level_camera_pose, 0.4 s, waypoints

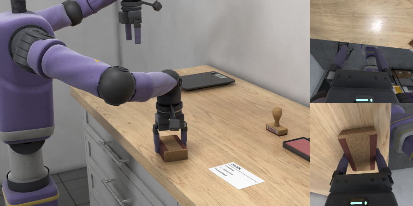R 21 539 1263, 0 100 0, -97 0 -23, 61. L -84 325 1672, 0 100 0, 40 0 -91, 68. Camera 559, -1 31 95, 100 4 0
R505635566500600500403500477061 L479581668500600500540500409068

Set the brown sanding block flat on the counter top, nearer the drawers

R505629567500600500403500476050
